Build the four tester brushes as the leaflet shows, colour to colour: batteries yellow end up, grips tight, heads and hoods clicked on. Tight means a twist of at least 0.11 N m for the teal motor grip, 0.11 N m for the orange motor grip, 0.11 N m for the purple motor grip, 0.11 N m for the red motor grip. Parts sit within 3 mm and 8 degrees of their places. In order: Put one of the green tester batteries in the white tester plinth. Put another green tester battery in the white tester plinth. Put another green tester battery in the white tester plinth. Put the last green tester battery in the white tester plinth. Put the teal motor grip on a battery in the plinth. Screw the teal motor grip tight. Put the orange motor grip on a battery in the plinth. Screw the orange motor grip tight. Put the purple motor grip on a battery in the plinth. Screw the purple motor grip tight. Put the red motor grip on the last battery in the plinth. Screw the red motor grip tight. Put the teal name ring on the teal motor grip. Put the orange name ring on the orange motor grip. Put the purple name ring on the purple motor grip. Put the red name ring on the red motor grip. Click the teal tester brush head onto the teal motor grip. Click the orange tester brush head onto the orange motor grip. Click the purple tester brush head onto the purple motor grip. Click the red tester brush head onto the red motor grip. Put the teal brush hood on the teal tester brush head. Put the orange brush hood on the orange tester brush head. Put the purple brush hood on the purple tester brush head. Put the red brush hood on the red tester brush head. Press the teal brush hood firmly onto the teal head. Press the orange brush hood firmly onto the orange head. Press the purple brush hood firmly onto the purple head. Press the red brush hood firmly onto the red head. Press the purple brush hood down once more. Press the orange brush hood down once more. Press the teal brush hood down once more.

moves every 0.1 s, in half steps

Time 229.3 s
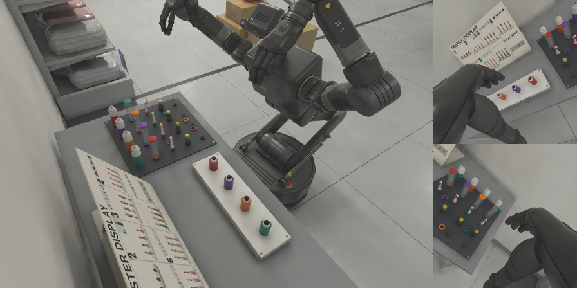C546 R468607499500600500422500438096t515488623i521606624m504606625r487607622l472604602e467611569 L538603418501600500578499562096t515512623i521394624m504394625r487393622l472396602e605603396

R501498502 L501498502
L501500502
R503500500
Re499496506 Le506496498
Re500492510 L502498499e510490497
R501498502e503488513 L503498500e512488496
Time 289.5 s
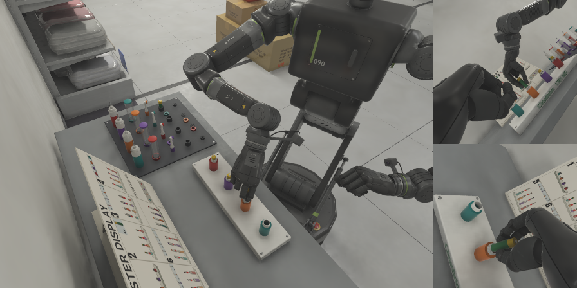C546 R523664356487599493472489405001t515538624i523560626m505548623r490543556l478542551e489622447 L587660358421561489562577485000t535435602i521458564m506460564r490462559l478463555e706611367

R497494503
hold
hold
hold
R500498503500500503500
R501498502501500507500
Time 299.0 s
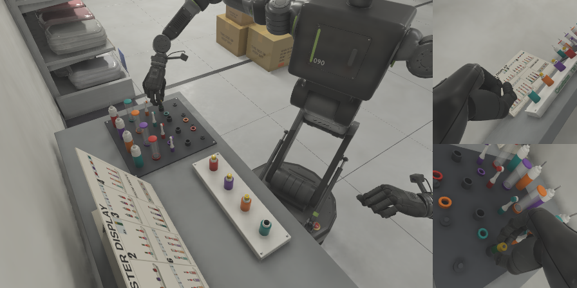C546 R443674476500600500471499404014t515533625i524561626m507562626r490540566l478539560e498584542 L596657341422561489562577484000t535435602i521458564m506460564r490462559l478463555e707603365

Rt500505500i500494500m500494500
Rt500505500i500494500m500494500
Rt500501500i500498500m500494500
Rt500505498i499497499m499498499
Rt501510497i499496498m499497498r500500498l501500498
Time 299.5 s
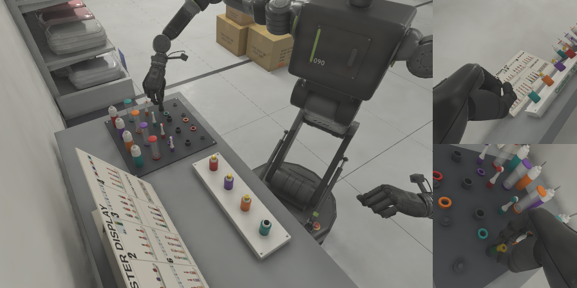C546 R443674476500600500471499404008t515535625i524557626m506557626r490540566l478539560e498584542 L596657341422561489562577484000t535435602i521458564m506460564r490462559l478463555e707603365

Rt501510497m500498498r500500497
Rr500500497l501500497
Ri499495498r500500497
Rr500500497l500500498
Rm499496498r500500497l500500498
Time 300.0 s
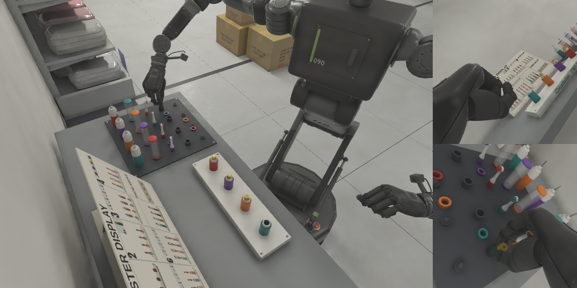C546 R443674476500600500471499404006t515536625i524557626m507557626r490540561l479539556e498584542 L596657341422561489562577484000t535435602i521458564m506460564r490462559l478463555e707603365

Rr500500497l500500498
R502492499l500501498
R502482499t501509497r500501498l500501498
R502468499r500501498l500501498
R500454500i499494498
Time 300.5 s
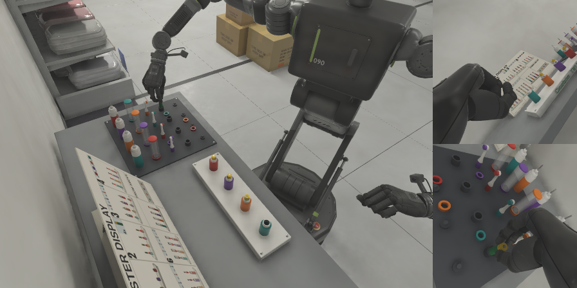C546 R443668476500600499471499404006t515536624i524558626m506557625r490541557l479540552e500582544 L596657341422561489562577484000t535435602i521458564m506460564r490462559l478463555e707603365

R500442497r500501499l500501499e521492516
R503430495l500501499
R510424481i498494498r500501499
R525422461t501509497r499501499l500501499 L500498497
R540438439i498493498r499501499
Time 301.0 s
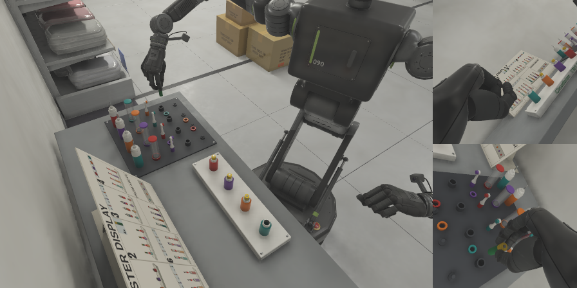C546 R447651471499600500471499404006t515537624i524558626m506557625r490542556l478542551e504579547 L596656341422561488562577484000t535435602i521458564m506460564r490462559l478463555e707603365

R552464419
R556488408
R560498402
R559500405
R561500407
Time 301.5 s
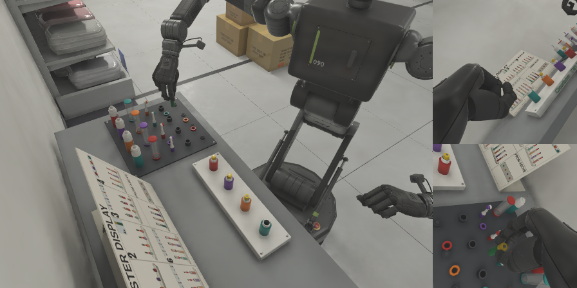C546 R462649448500600500471500404006t515536624i524557626m506557625r490542556l478542551e498578541 L596657341422561489562577484000t535435602i521458564m506460564r490462559l478463555e707603365

R561500407
R561500407
R561498407
R563498407
R564498404e450554420
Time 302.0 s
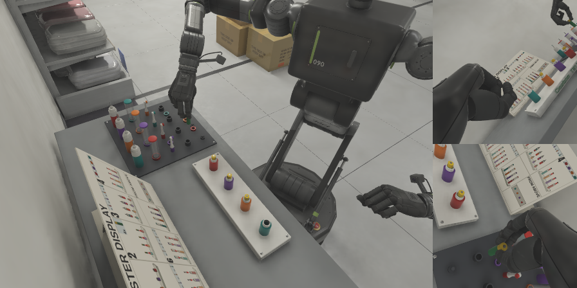C546 R479649424500600500471500404006t515537624i524557626m506557625r490542556l478542551e486590528 L596657341422561488562577484000t535435602i521458564m506460564r490462559l478463555e707603365

R561500407e454552411
R558500406e458550400
R559502408
R559496408
R559498408
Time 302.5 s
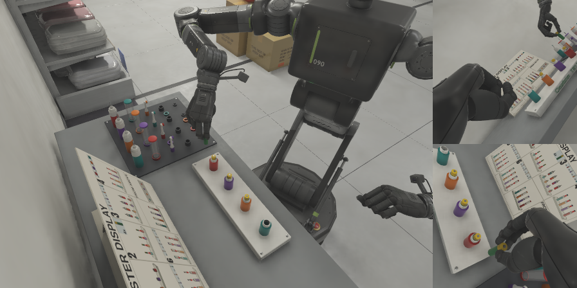C546 R495649399500600500471500404006t515537624i524557626m506557625r490542556l478542551e476603501 L596657340422561489562577484000t535435602i521458564m506460564r490462559l478463555e707603365

R559498405
R559498408
R559500408
R558500406
R558500406e526514386
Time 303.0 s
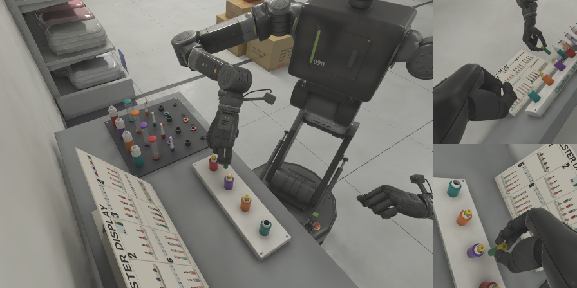C546 R511649375500600500471500404006t515537624i524557626m506557625r490542556l478542551e477612469 L596657340422561489562577484000t535435602i521458564m506460564r490462559l478463555e707603365

R561500407e532508391
R559500408e539504396
R559498411
R557494415
R554494420
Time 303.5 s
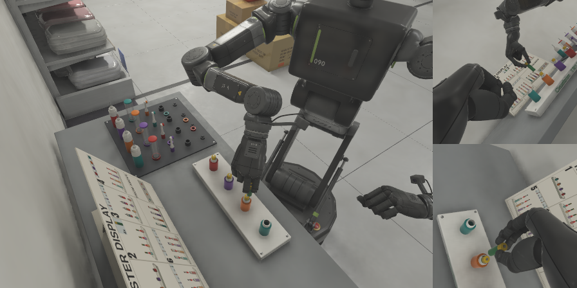C546 R527649351500600500471500404006t515537624i524557626m506557625r490542556l478542551e488613442 L596657340422561489562577485000t535435602i521458564m506460564r490462559l478463555e707603365

R549496424
R542500435
R533512452
R522526470
R511532486e514510489
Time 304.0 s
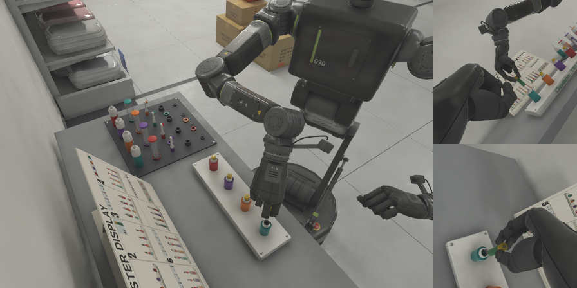C546 R536653337500600500471500404006t515537624i524557626m506557625r490542556l478542551e500614428 L596657340422561489562577485000t535435602i521458564m506460564r490462559l478463555e707603365

R505528496
R501516502
R501506502t500509497i498492497r500501500
hold
hold
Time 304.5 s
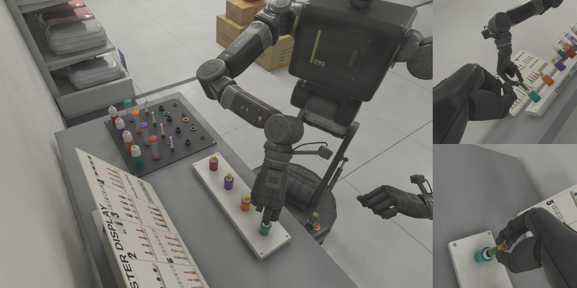C546 R536656336500600500471500404006t514536624i524557626m506557625r490543556l478542551e501616427 L596657340422561489562577484000t535435602i521458564m506460564r490462559l478463555e707603365

hold
hold
hold
R498496507
hold
hold
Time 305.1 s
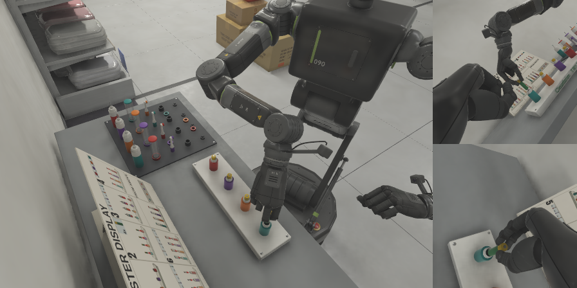C546 R536656337500600500471500404006t514536624i523557626m506557625r490543556l478542551e501616428 L596657340422561489562577485000t535435602i521458564m506460564r490462559l478463555e707603365

hold
R500500503499500498500
R501502504497500500500
R501502504497500500500
R501502504496500498500
hold
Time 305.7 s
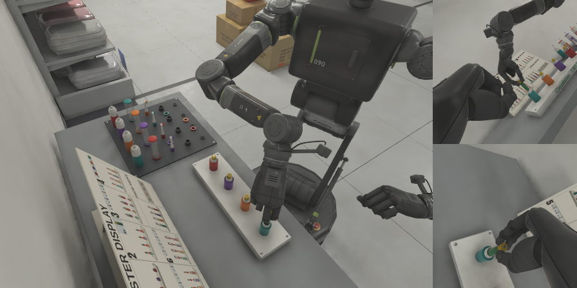C546 R537657337501600497471498404006t514536624i523557626m506557625r490543556l478542551e500617429 L596657340422561489562577485000t535435602i521458564m506460564r490462559l478463555e707603365

hold
Rt502509497
hold
hold
R500498500498500501500
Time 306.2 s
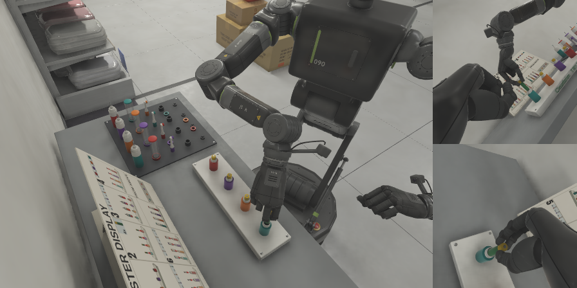C546 R537657337501600497471497404006t514536624i523557626m506557625r490543556l478542551e500617429 L596657340422561489562577485000t535435602i521458564m506460564r490462559l478463555e707603365

R502498499498500504500
hold
hold
hold
R497500503
hold
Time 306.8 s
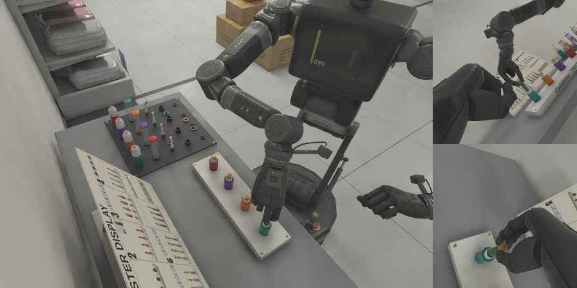C546 R537657337499600496471496404006t514536624i523557626m506557625r490543556l478542551e500617429 L596657340422561489562577485000t535435602i521458564m506460564r490462559l478463555e707603365

R498500504
hold
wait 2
R500500503
hold
R498502501
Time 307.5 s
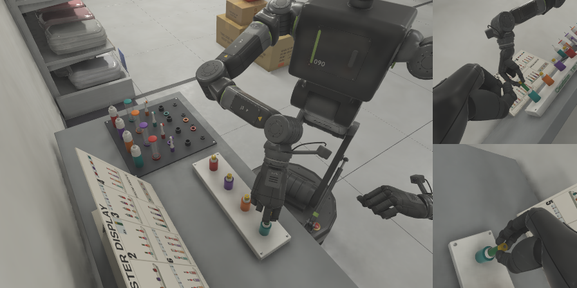C546 R537657337499600496471496404006t514536624i523557626m506557625r490543556l478542551e500617429 L596657340422561489562577485000t535435602i521458564m506460564r490462559l478463555e707603365

hold
R500500503
hold
hold
hold
R500502500
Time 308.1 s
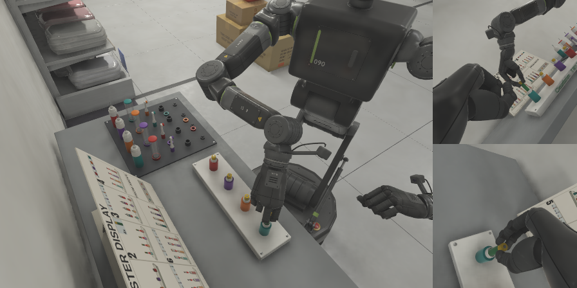C546 R537658337499600496471496404006t514536624i523557626m506557625r490543556l478542551e500618429 L596657340422561489562577485000t535435602i521458564m506460564r490462559l478463555e707603365

R500506500
R500512503
R498516504t503509497
R498518504
R500518503
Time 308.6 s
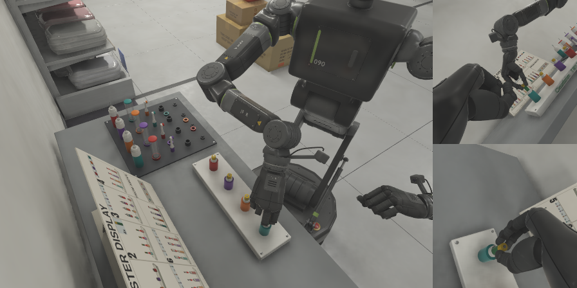C546 R537662337499600497471496404006t515536624i523557626m506557625r490543556l478542551e501619430 L596657340422561489562577485000t535435602i521458564m506460564r490462559l478463555e707603365

R501516502
R501512502
R501508502
R501506502
hold
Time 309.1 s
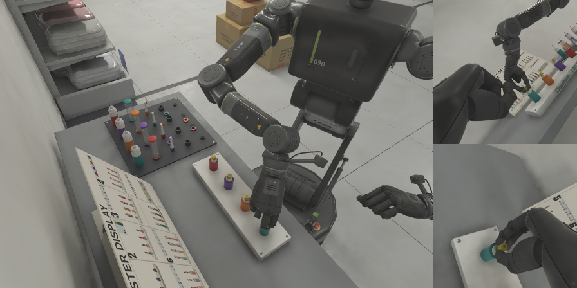C546 R537665337499600497471496404006t515536624i523557626m506557625r490543556l478542551e502621430 L596657340422561489562577485000t535435602i521458564m506460564r490462559l478463555e707603365

hold
hold
Rt501505499i499496499m500499499
Rt501500500i500499500m500499500
R500498503t500499500i500501500m500501500
Rt500498500i500502500m500502500
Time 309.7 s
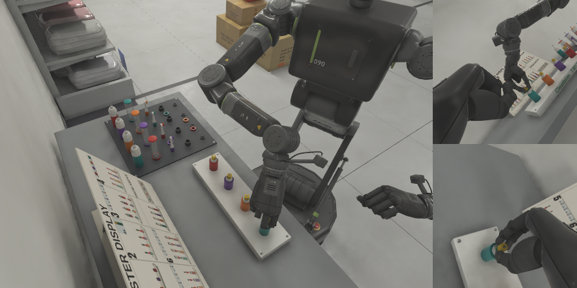C546 R537665337499600496471496404008t515535624i524558626m506557625r490543556l478542551e502621430 L596657340422561489562577485000t535435602i521458564m506460564r490462559l478463555e707603365

Rt500498500i500502500m500503500
Rt500497500i500503500m500503500
Rt500492500i500509500m500509500r500498503l500498503
Rr500499503l500499503
Rr500498506l501497504
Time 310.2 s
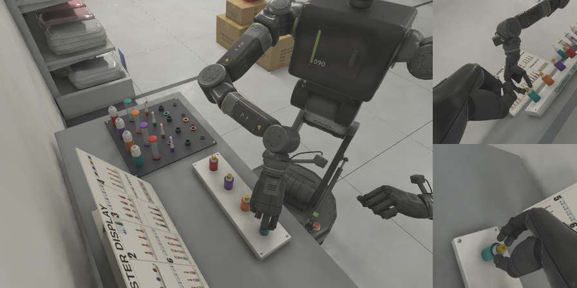C546 R537665337499600496471496404024t515527624i524566626m506566625r490542558l478541553e502621430 L596657340422561489562577485000t535435602i521458564m506460564r490462559l478463555e707603365

R498498501r500500504l501499505
Rm501500500r500500502l500500503
Rr500500502l500500503
Rr500500502
Rr500500502
Rr500500502l501500501
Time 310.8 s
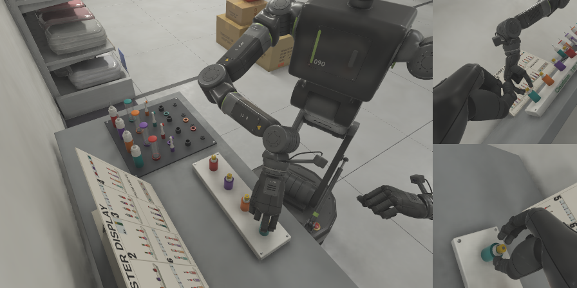C546 R537665337499600496471496404027t515526624i524568626m507568625r490541565l478539559e502621430 L596657340422561489562577485000t535435602i521458564m506460564r490462559l478463555e707603365

hold
Rr500499501
R500492503t500499500m500501500r500499501
R500482503
R500466503t501498500i500502499m500502500
R498452504
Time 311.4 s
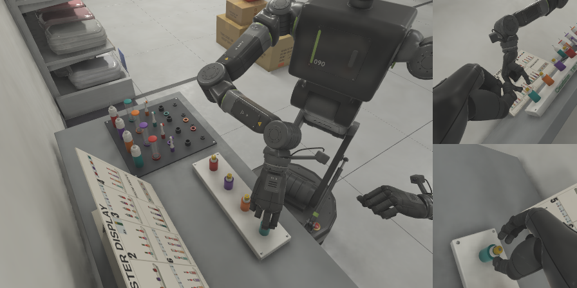C546 R537661337499600496471496404030t515524624i524569625m507569625r490540566l479539559e501620430 L596657340422561489562577485000t535435602i521458564m506460564r490462559l478463555e707603365

R489444509t500497500i500504500m500503500e484468500
R471440518
R447448530t500497500m500503500
R426472545i500501500
R412486556502500499500i500501500
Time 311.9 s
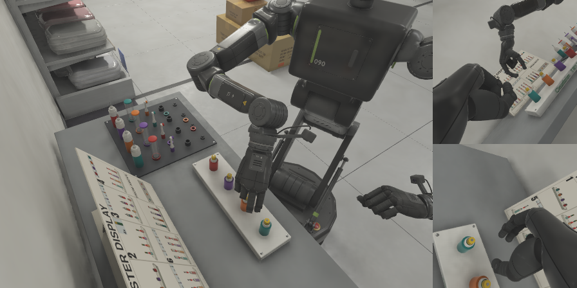C546 R525649344499600496471496404037t515521624i524572626m507573625r490540566l479539559e493614436 L596657340421561489562577485000t535435602i521458564m506460564r490462559l478463555e707603365

R407494563i500501500e447490577
R407492563t500499500i500501500m500501500
R405490564i500501500
R405490564t500498500i500501500m500501500
R404494563503500500500t500499500i500501500
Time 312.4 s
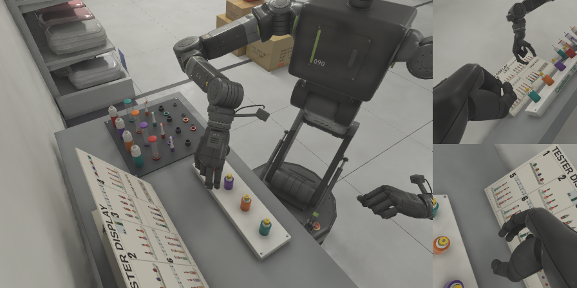C546 R500648360499600497471497404040t515519624i524574626m507574625r490540566l479539559e481612457 L596657340421561489562577484000t535435602i521458564m506460564r490462559l478463555e707603365

R404496560t500499500i500501500m500501500
R403494558502500499500t500499500i500501500e478480575
R403496561i500501500m500502500e481478575
R406496561t500499500i500501500
R406496561t500498500i500501500
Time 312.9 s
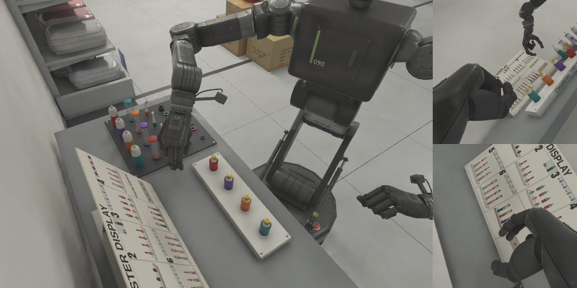C546 R475647375500600498471498404043t515518624i524575626m507576625r490540566l479539559e475607477 L596657340422561489562577484000t535435602i521458564m506460564r490462559l478463555e707603365

R406494559i500501500
R406496559503500500500i500502500m500501500
R407498560i500501500
R406498561t500499500i500501500
R403496561
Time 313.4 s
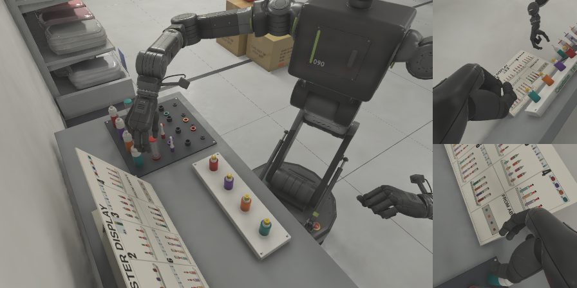C546 R450646391500600499471499404046t515517624i524577626m507577625r490540566l479539559e475605490 L596657340422561489562577484000t535435602i521458564m506460564r490462559l478463555e707603365

R409506556t500499500i500501500m500501500e502488524
R420528547
R443550534
R474566519
R494566505
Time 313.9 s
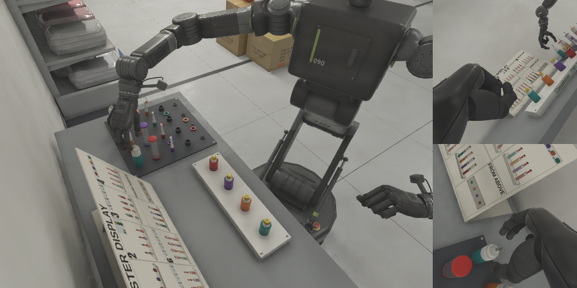C546 R435657400500600499471499404047t515516624i524578626m507578625r490540566l479539559e475606494 L596657340422561489562577484000t535435602i521458564m506460564r490462559l478463555e707603365

R501560502
R503546500
R503532500
R500518500
hold
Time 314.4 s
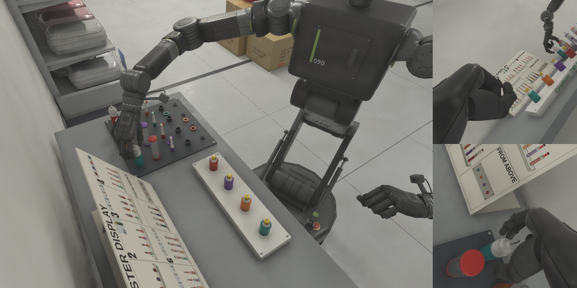C546 R435667400500600499471499404047t515516624i524578626m507578625r490540566l479539559e476610493 L596657340422561489562577484000t535435602i521458564m506460564r490462559l478463555e707603365

hold
hold
hold
R500498500
R502498499
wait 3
Rt500505500i500495500m500495500
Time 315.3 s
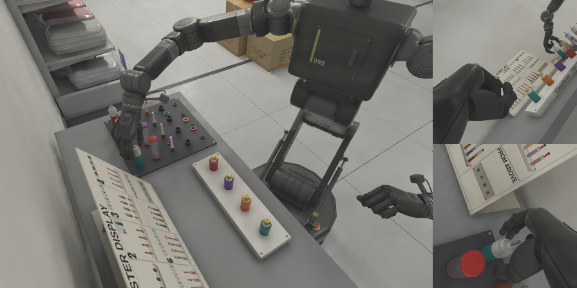C546 R435667400500600499471499404047t515516624i524578626m507578625r490540566l479539559e476610493 L596657340422561489562577484000t535435602i521458564m506460564r490462559l478463555e707603365

hold
Rt500505500i500494500m500495500
Rt500504500i500494500m500495500
Rt500504500i500494500m500495500
Ri500494500m500495500
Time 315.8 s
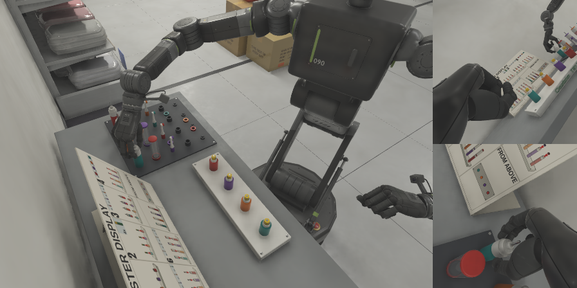C546 R435667400500600499471499404030t515523624i524568626m507569625r490540566l479539559e476610493 L596657340422561489562577484000t535435602i521458564m506460564r490462559l478463555e707603365

Rt500504500i500494500m500495500
Rt500504500i500494500m500495500
Rt500499500i500499500m500495500
Rt501503499i499497499m499499499
Rt501510498i499495498m499497498r500500498l500500499
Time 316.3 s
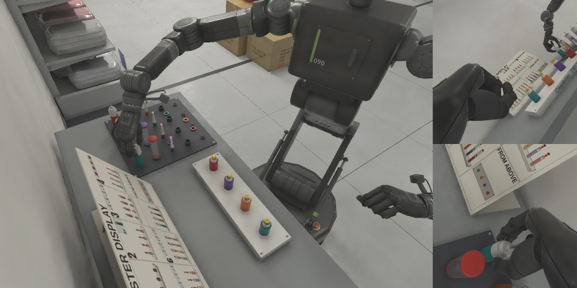C546 R435667400500600499471499404025t515524624i524563626m506565625r490540566l479539559e476610493 L596657340422561489562577484000t535435602i521458564m506460564r490462559l478463555e707603365

Rt501517496i499493498m499495498r500500497l500500497
Rt501517496i499492498m500494498r500500497
R500498500i499491498m500493498r500500497l501500497
Rr500500497
Ri498491497r500500497l501501498
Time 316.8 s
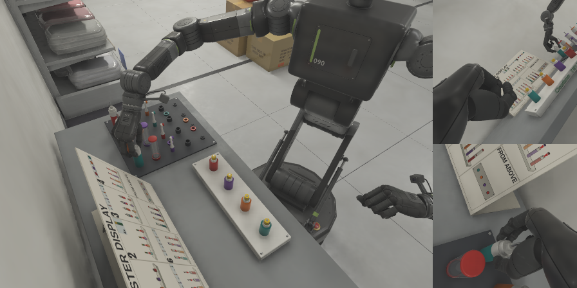C546 R435667400500600499471499404023t515526624i524563626m506565625r490540561l479539555e476610493 L596657340422561489562577484000t535435602i521458564m506460564r490462559l478463555e707603365

Rm500493497r500500497l500500498
R500494500
R501486502r500501497l500500498
R501474502
R498464501
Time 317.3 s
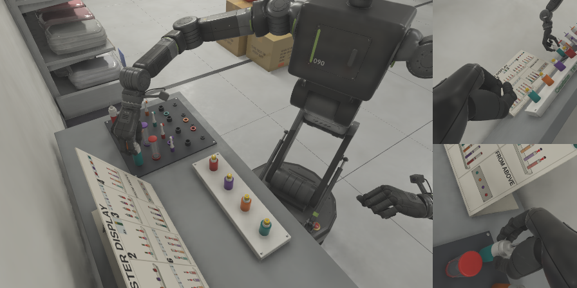C546 R435664400500600499471499404023t515526624i524563626m506564625r490541557l479540552e476609493 L596657340422561489562577484000t535435602i521458564m506460564r490462559l478463555e707603365

R500454500r500501499l500501499
R500444500502500499500
R500434500
R501422502r500501499l500501499
R507414499e494468502
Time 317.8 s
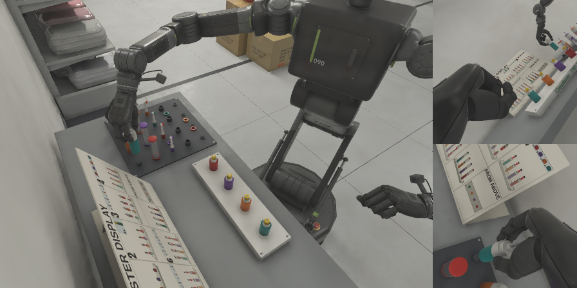C546 R435647400500600500471500404023t515526624i523563626m506564625r490542556l478541551e475604494 L596657340422561489562577484000t535435602i521458564m506460564r490462559l478463555e707603365

R513410494500498500500e493466498
R533428481500490500500
R558456460500478500500
R575480447500470500500
R583494443500470500500
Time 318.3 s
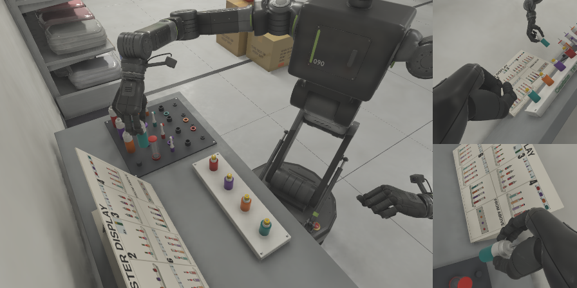C546 R448635391500600500487500401023t515526624i523563626m506564625r490542556l478542551e474600489 L596657340422561489562577484000t535435602i521458564m506460564r490462559l478463555e707603365

R584500447500470500500
R582502449500470500500
R582500449500470500500
R582498449499472498500e502502452
R585496449499472498500e504500451
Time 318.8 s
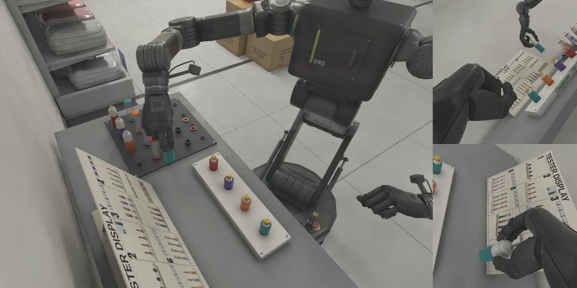C546 R470635377500600500513500401023t515526624i523563626m506564625r490542556l478542551e474602478 L596657340422561489562577484000t535435602i521458564m506460564r490462559l478463555e707603365

R586496448499472498500e506502444
R586498448500470500500
R582496449500470500500
R583498450500472500500
R585500449500472500500
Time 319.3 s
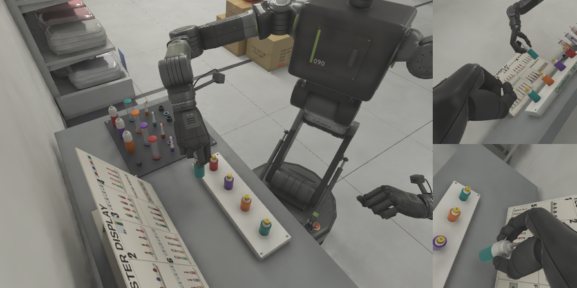C546 R493635363500600500539500408023t515526624i523563626m506564625r490542556l478542551e477604462 L596657340422561489562577485000t535435602i521458564m506460564r490462559l478463555e707603365

R585498449499472498500
R583498450499470498500
R583496450500470500500t500516496m500494498r499501500e528496430
R582494451500472500500e533490429
R582494451500472500500
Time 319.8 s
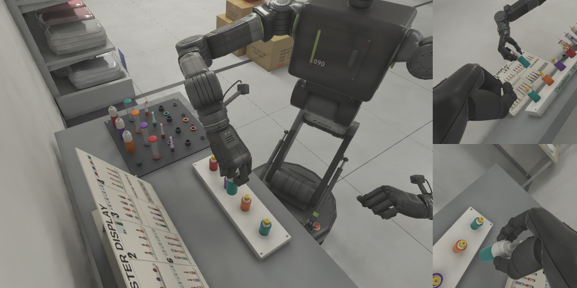C546 R516635349500600500562500421023t514526624i523563625m506564625r490543556l478542551e484604444 L596657340422561489562577485000t535435602i521458564m506460564r490462559l478463555e707603365

R579496451497472500500
R576498454497472500500
R573498456500474500500
R562506462500478500500
R550522470498484501500
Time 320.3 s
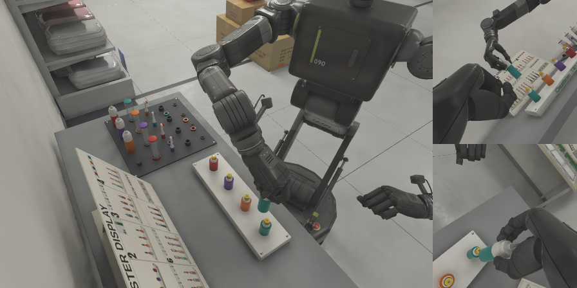C546 R535636337500600500578500438023t514526624i523563625m506565625r490543556l478542551e498603426 L596657340422561489562577485000t535435602i521458564m506460564r490462559l478463555e707603365

R532534482497490500500
R515538496
R500534503
R498524504500500500500
R498512501
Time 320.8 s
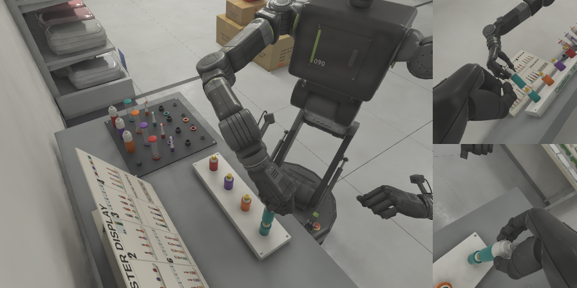C546 R538645336500600500580500440023t514526624i523563625m506565625r490543556l478542551e501608424 L596657340422561489562577484000t535435602i521458564m506460564r490462559l478463555e707603365

hold
R500500503
hold
Rt502516496
R500496503
